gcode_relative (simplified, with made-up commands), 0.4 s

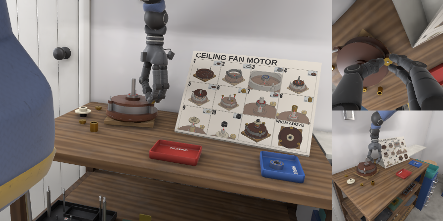R 833 -87 104, 0 -1 -100, -60 -80 1, 10, tips 0 -20 176, 15 13 178, -15 12 178. Base. Camera -189 -428 350, 93 26 -26, 29 -96 7

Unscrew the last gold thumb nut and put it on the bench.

G91 G1 X-0.2 Y-0.1 Z-0.2 A0.1 B0.1 C41.5 S0.0
